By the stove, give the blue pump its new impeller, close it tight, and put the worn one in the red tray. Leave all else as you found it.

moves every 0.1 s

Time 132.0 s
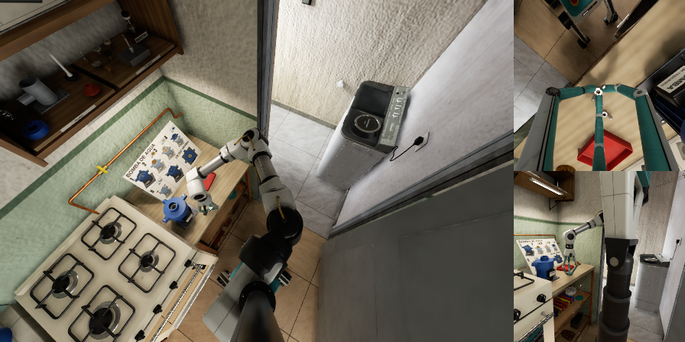C563 R427788332501600500404500527011t500486699i509505699m490505699e495670367

R500516499t499513496i488491495
R500512498
R500507498
R499504498
R500503498
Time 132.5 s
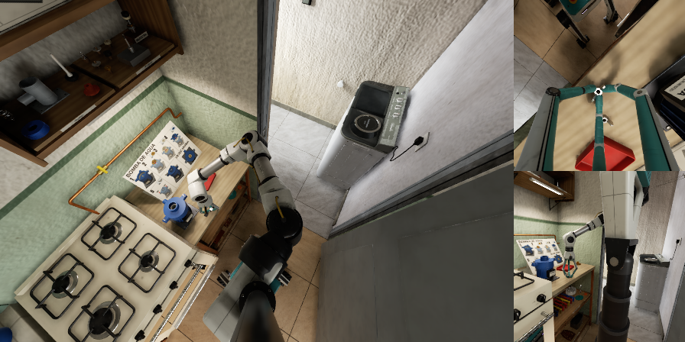C563 R427793332500600500404500528011t500486699i509506699m490505699e494673367

R500502498
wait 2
Rt499506498i494495498m507495498
Rt500501500i500500501m500500501
Rt500499500i501500500m499500500
Rt500498500i501501500m499501500
Ri502501499m498501499
Rt500498500i503502500m498501500
Rt500492500i510505500m492505500
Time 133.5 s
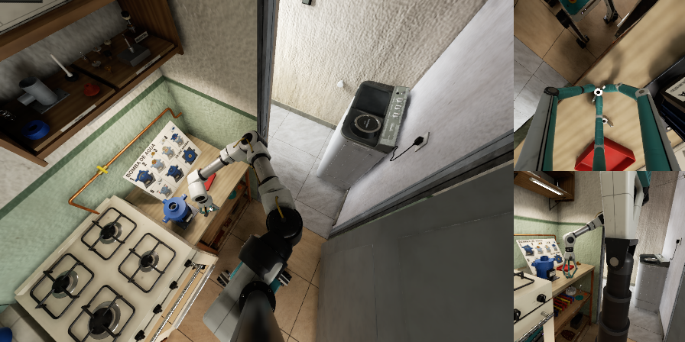C563 R426793332500600500404500528017t500483699i512507699m487507699e493673366

Rt500490500i511506500m491506500
Rt500491500i510505500m491506500
Rt500495500i507503500m494504500
Rt500499500i500500501m501500500
Rt500507499i491495499m509495499
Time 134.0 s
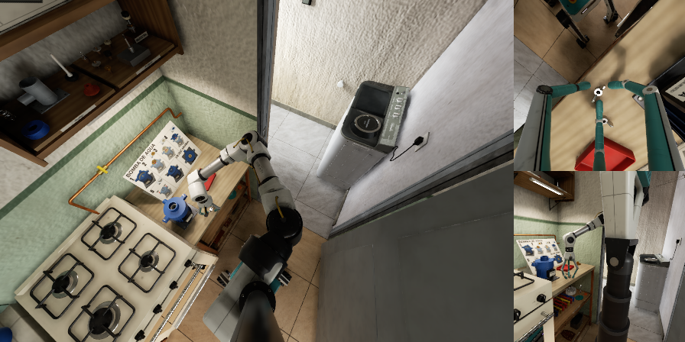C563 R426793332500600500404500528038t500474699i522513699m479513699e493673366

Rt500512497i485492496m515491496
Rt500512497i484491495m515491495
R500499499t500497502i505503502m494503502
Rt500493503i510506504m489506504
Ri511506504m488506504
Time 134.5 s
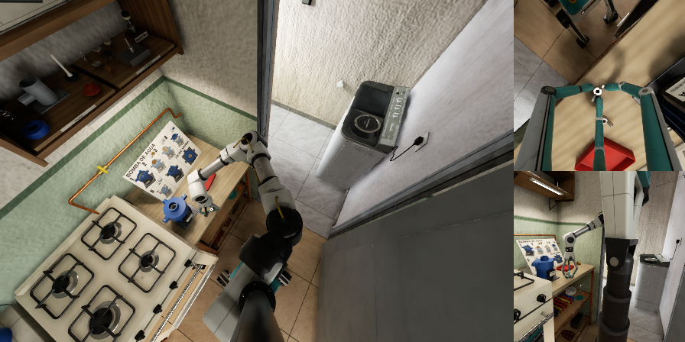C563 R426793332500600500404500528028t500479699i517510699m482510699e493673366

R500498499t500496501i505503501m496502501
R500494499e501494502
R500486499
R500476499t500501500
R500467498i499499500m501500500
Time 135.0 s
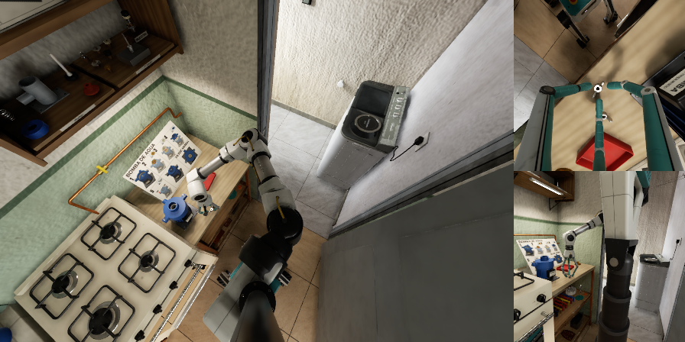C563 R427788332500600500404500528034t500477700i521512700m480511700e494670367

R499460498
R499455498
R498452498
R499451497
R498452499
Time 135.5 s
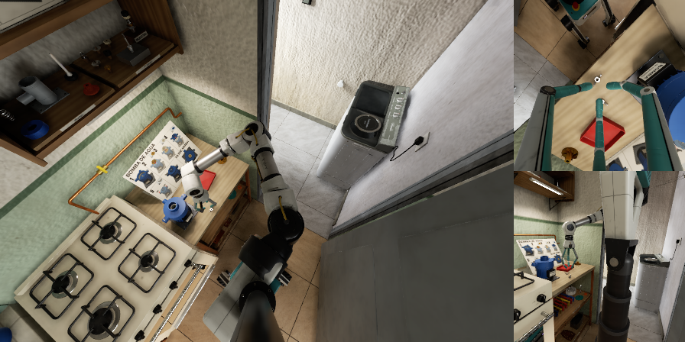C563 R426770332500600500404500528033t500477700i520511700m481511700e497662369

R498454499m499500500
R496456500500502500500
R492458499500504500500t500496500i503502500m496502500e502479501
R485459497500505500500
R476461493500506499500i503502500
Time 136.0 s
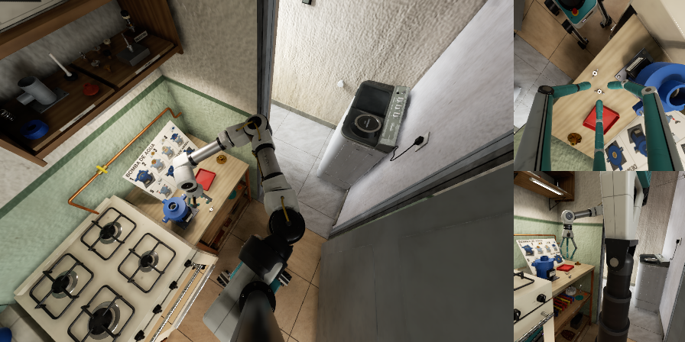C563 R422752332500600500405499532040t500474700i522513700m477513700e498653370

R467463491500506499500t500496500i504503500m496502500
R461468490500507499500i503502500m497502500
R459476489500506500500t500494500i506503500m494503500
R458484489500506500500t500497500i503501500m498501500
R456491489500506500500t500493500i506503500m494504500
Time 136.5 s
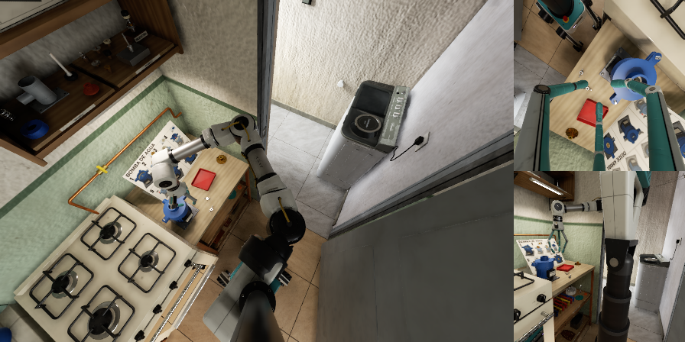C563 R407741328501600500408501540052t500467700i528516700m472516700e485648366

R453495490500507500500t500497500i502502500m498502500
R452498491501507501500t500493500i506504500m493504500
R456500492501506501500t500498500i503502500m498501500
R464503493501506501500t500493500i507504500m493504500
R473506494500506501500
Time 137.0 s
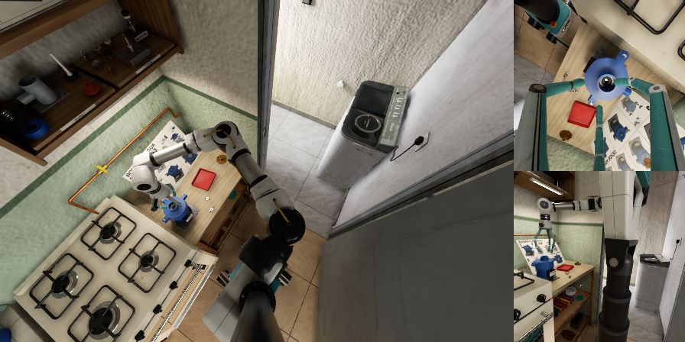C563 R389741326501600500412501548070t500459700i536521700m464521700e470650359

R483510496500505501500m496502500
R490512498
hold
hold
hold
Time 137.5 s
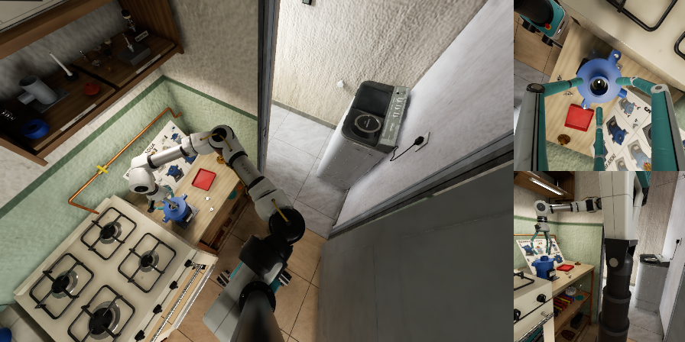C563 R385745325500600500414500551075t500456700i538522700m462522700e466652356

hold
R500503498
R500506498t500501500i499499500m501499500
R500511498e499504499
R501515499t500502500i498499500m502499500
R500517499t500505499i494497499m506497499
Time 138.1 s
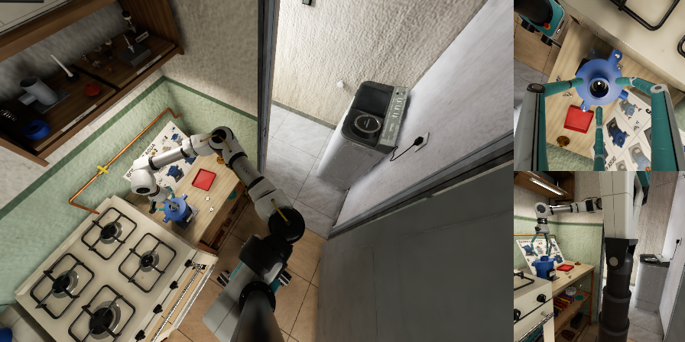C563 R385750325500600500414500551073t500457700i537521700m463521700e466655356

R500518499t500501500i499500500m501500500
R500515498
R500512497i502501500
hold
hold
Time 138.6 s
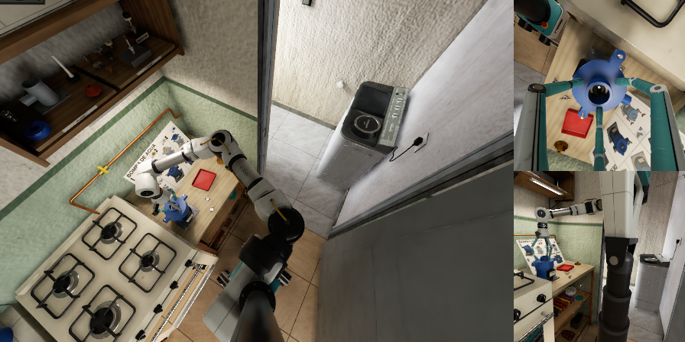C563 R385756325500600500414500551070t500459700i536521699m464521700e465658356

hold
hold
Rt500505500i496497501m504497500
hold
Rt500505500i496497500m505497500
Rt500506500i495497500m505497500
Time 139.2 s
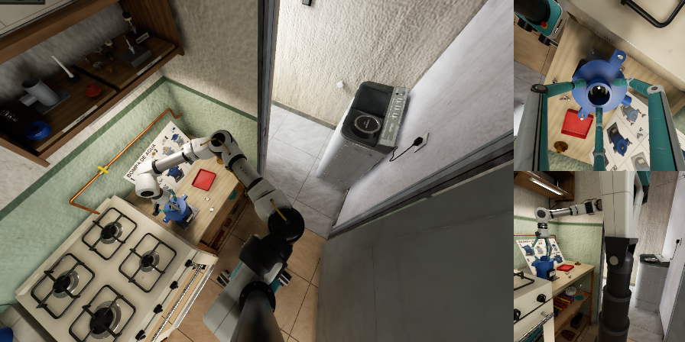C563 R385757325500600500414500551060t500464700i532518700m468518700e465658356

Rt500506500i495497500m505497500
Rt500506500i495498500m505497500
Rt500506500i495497500m505497500
Rt500501500i495497500m501500500
R500499499t500502499i498499499m502499499
Rt500513496i486492495m515491495
Rt500524493i474485490m528484490
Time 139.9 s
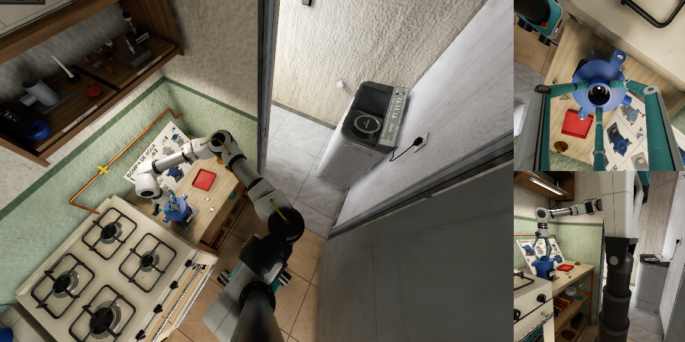C563 R385757325500600500414500551047t500470700i525515699m473515699e465658356

Rt500531490i465480486m536479486
Rt500529491
Rm535478486
Ri467479486
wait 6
R500496499
R500494499
R500493499
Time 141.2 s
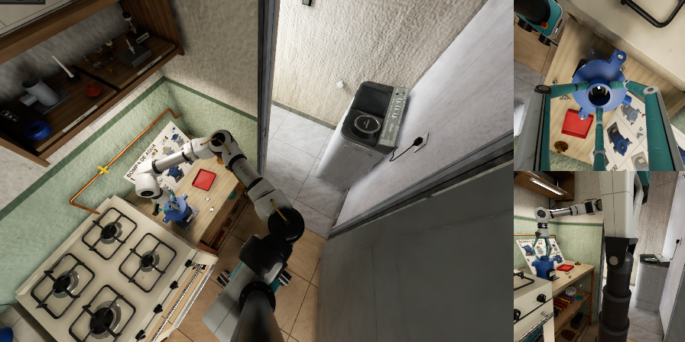C563 R385756325500600500414500551045t500471699i524515699m474515699e465658356

R501492499
R501492499
R501492499
R500490499
R500487499
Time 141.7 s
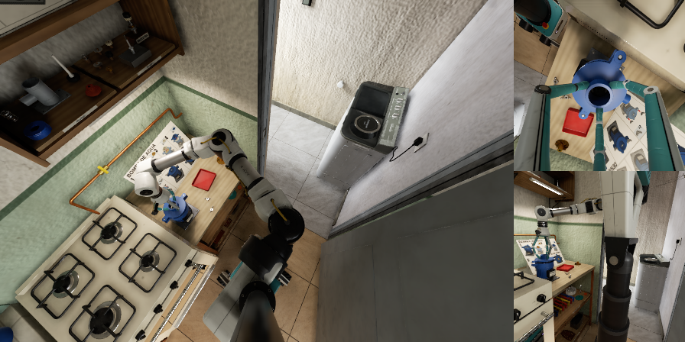C563 R386754325500600500414500551045t500471699i524515699m474515699e466657356

R500485499
R500486499
R501490499
R501494499i466480486m535476485
hold
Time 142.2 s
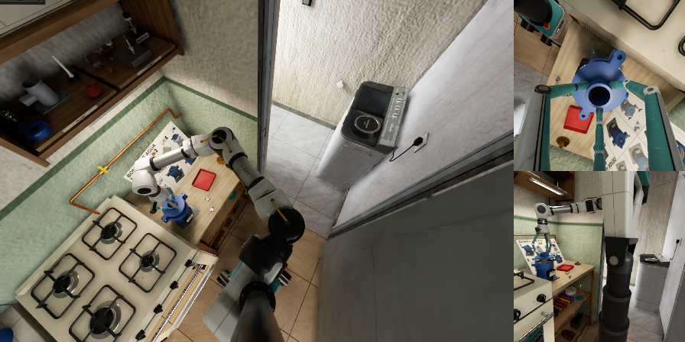C563 R386750325500600500414500551045t500471699i524514699m474515699e466655356

hold
hold
hold
hold
R500498497
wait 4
R501492499
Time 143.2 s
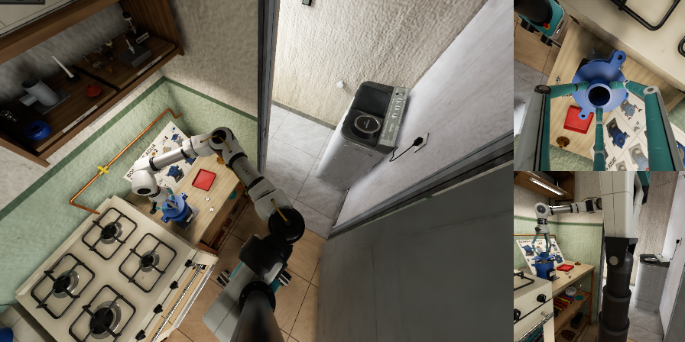C563 R385750325500600500414500551045t500471699i524515699m474515699e466655356

R500485499
R501477499
R502475500
R507478506
R514485513
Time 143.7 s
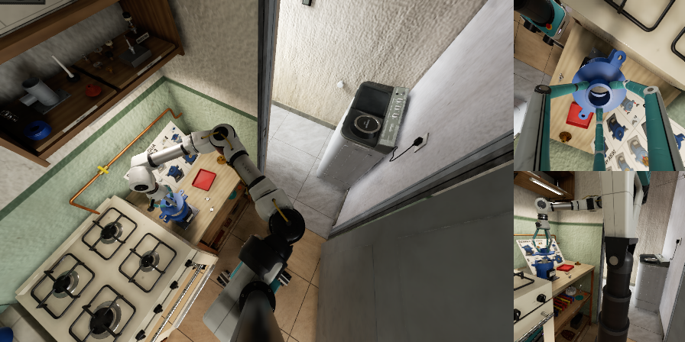C563 R387742327500600500414500551045t500471699i524515699m474515699e467651357

R522490522
R530494530
R536495535500502500500
R538496538500503499500
R537497536500505499500e542497517
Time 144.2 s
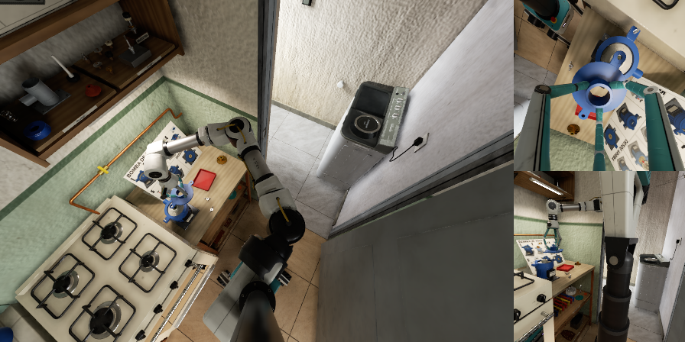C563 R399741340500600500415500553045t500471699i524515699m474515699e481650364

R535498533500507499500
R533500530500508500500
R533502528500509500500
R532505528501509500500
R532507528501509499500
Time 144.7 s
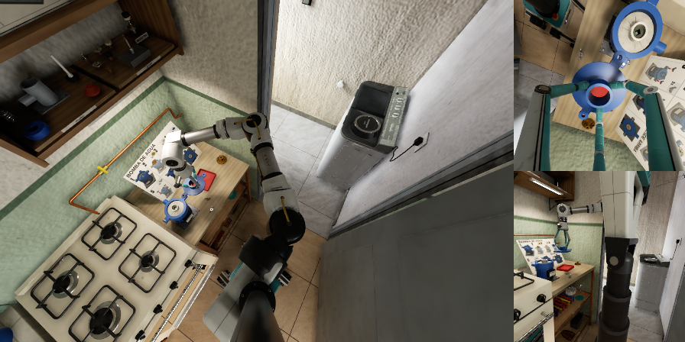C563 R413742353500600500422500563045t500471699i524515699m474515699e497650369

R531509529501508499500
R531511530500508499500
R532513530500508500500e534505505
R532513529500509500500
R532514528500509500500t499527492i467479486m535475485
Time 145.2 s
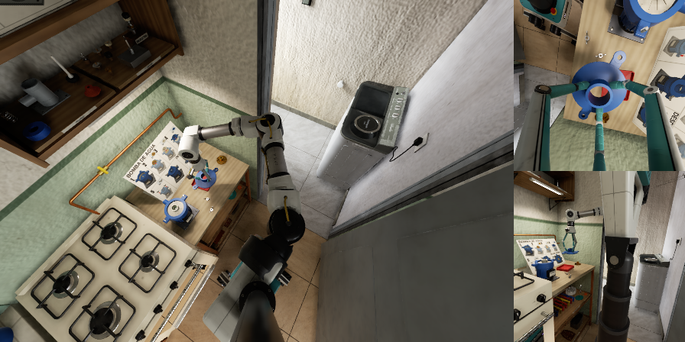C563 R426748365500600500430500572045t500471699i524514699m474515699e510652371

R531515528500509500500
R530515529501508500500
R530515529501508500500
R529517528501508500500
R530519528500509500500
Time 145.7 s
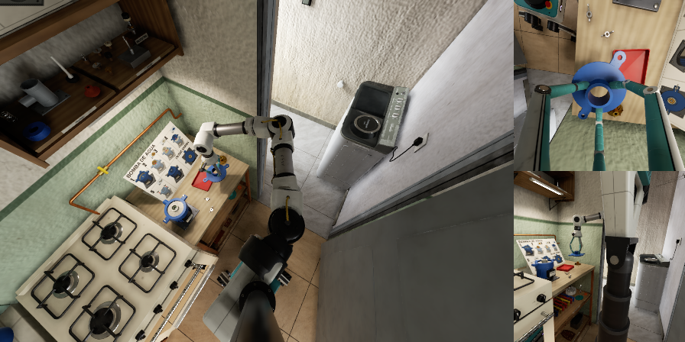C563 R438756378500600500439500580045t500471699i523514699m474514699e522655371

R529522528500509500500
R529524528500509500500
R527525526501508500500e516508498
R524527523501508500500
R519529518501508500500
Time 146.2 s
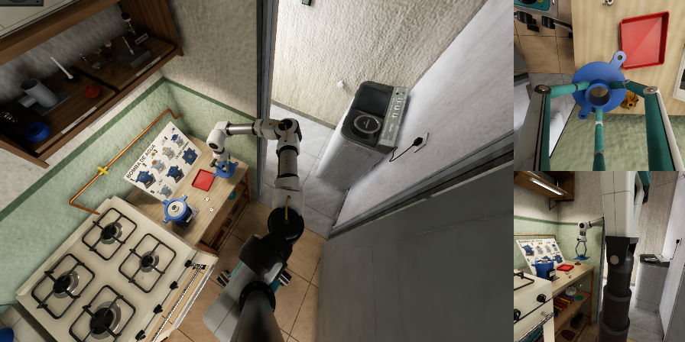C563 R449767389500600500450500586045t500471699i523514699m474514699e529659370

R514532513500508500500
R509533509500506500500
R506532506501504500500
R504527504501502500500
R503520502
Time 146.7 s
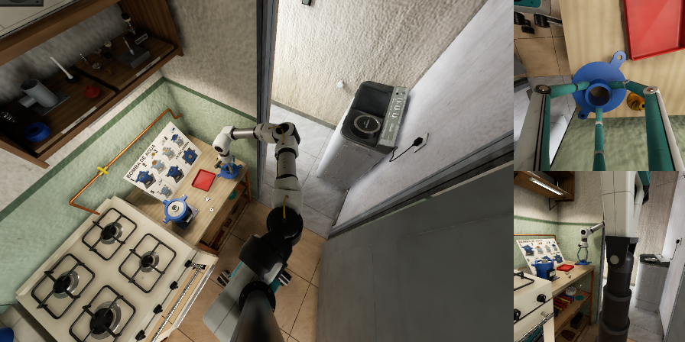C563 R453781393501600500456500590045t500471699i523514699m474514699e528665370

R502511500t499528492m535477485
hold
hold
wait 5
R500496498
Rt499527492i468479487m536477485
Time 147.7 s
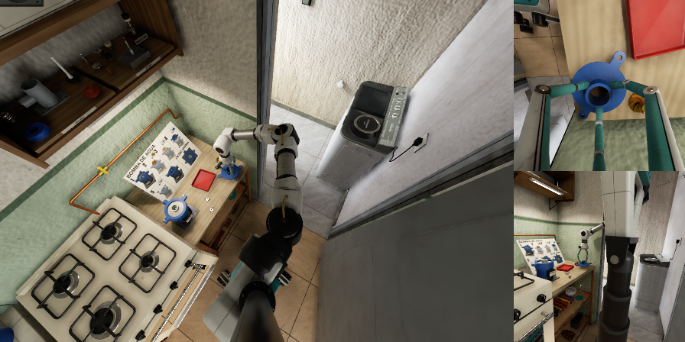C563 R453784393500600500456500590045t500471699i523514699m474515699e527666370

hold
hold
hold
R500503498e500508500
R500508498
R500513498
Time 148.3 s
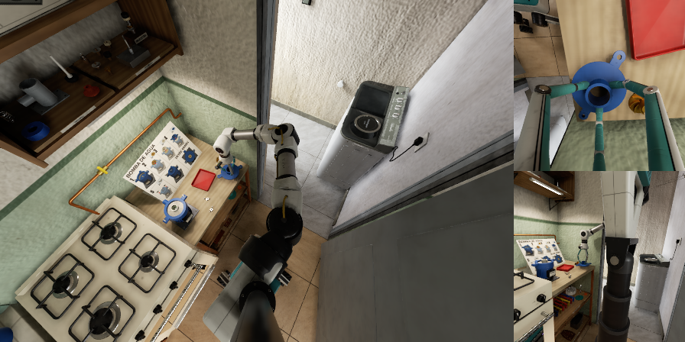C563 R453784393501600500456500590045t500471699i524514699m474515699e527666370

R500513499
R500510499
R500507498
R500504498t499527492i468480487m536476484
R500503498
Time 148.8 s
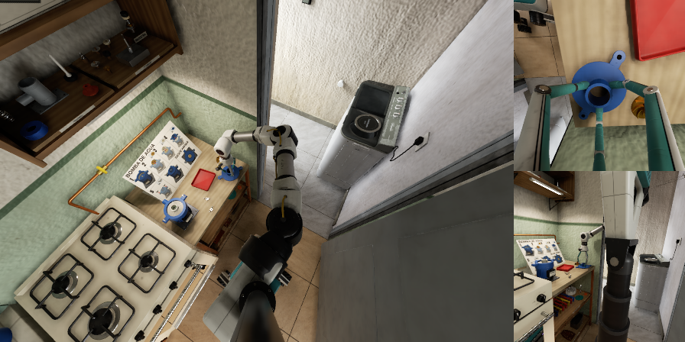C563 R453788393500600500456500590045t500471699i524514699m474515699e525669369

R500503498
R501503498
Rt499527492i469481487m535477485
hold
hold
R500500498
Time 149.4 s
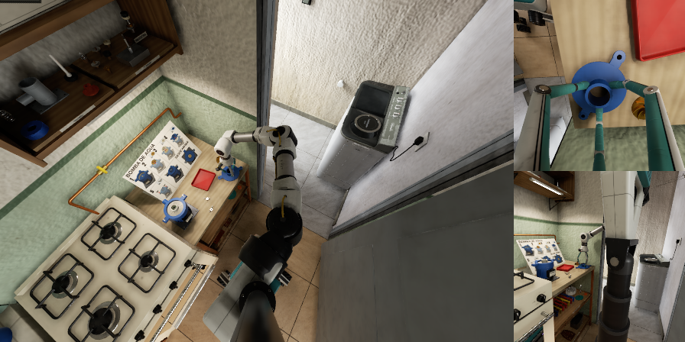C563 R453789393500600500456500590045t500471699i524514699m474515699e525669370

R500499498t499521495i476485492m527482491
Rt500507499i492495498m509494498
Rt500499500i501500500m499500500
Rt500499500i501501500m499501500
Rt500499500i501501500m499501500
Rt500498500i502501500m499501500
Rt500494500i506503500m496502500
Rt500490500i509505500m492505500
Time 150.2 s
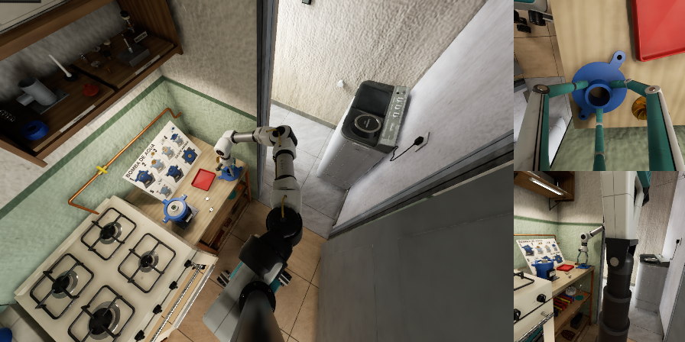C563 R453789393500600500456500590054t500466699i528516699m470517699e525669370

Rm494504500
Rt500496500i505503500
hold
hold
R500492498
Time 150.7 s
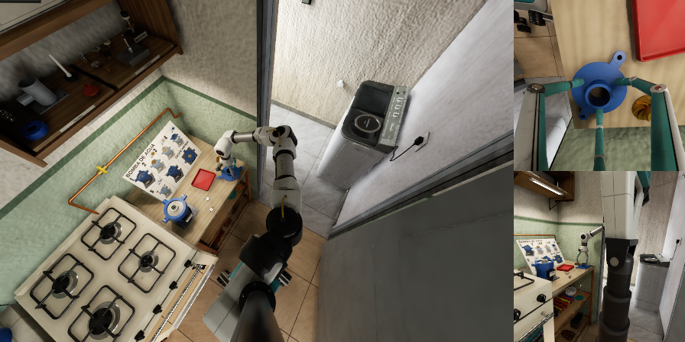C563 R453789393500600500456500590070t500459699i536521699m465521699e525669370

R500485498
R500475499
R500467500
R498460497
R494455494
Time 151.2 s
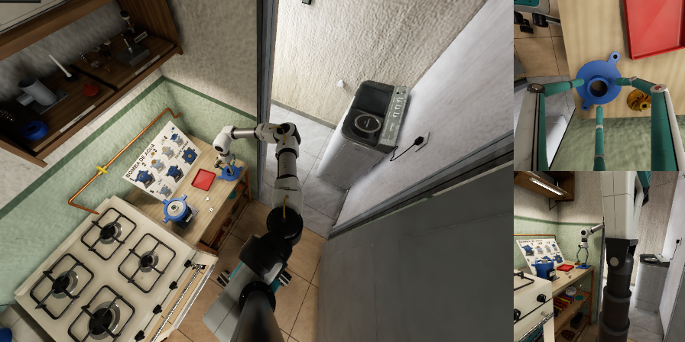C563 R452778393500600501456500590070t500459699i536521699m465521699e528665370

R488453485
R482453479500499500500e497483502
R477457473500497500500
R474462470500496500500
R473469469499496499500
